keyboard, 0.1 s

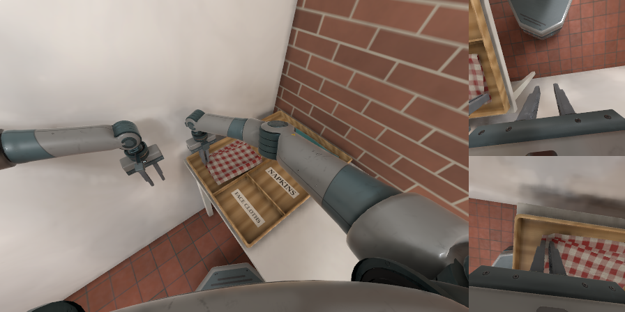R -148 696 538, 0 100 0, 81 0 59, 10. L -326 618 373, 0 100 0, -81 0 -59, 36. Base. Head -7 51. Camera 1521, 0 78 63, 100 0 0

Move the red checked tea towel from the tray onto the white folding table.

R> d1 f1 x3
